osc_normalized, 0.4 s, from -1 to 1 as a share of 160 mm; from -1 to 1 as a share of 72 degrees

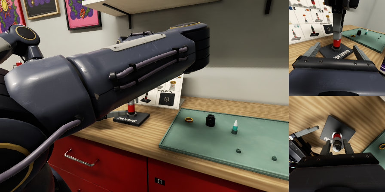R 540 -98 92, 0 0 -100, 54 -84 0, 42. L 502 -61 64, 73 -68 -9, -68 -73 0, 110. Base. Camera 16 -403 288, 87 40 -29, 41 -91 -3

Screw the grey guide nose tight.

[0.001, 0.005, -0.004, 0.000, 0.000, 0.000, 1.00, 0.000, 0.000, 0.000, 0.000, 0.000, 0.000, -1.00, 0.000, 0.000, 0.000]
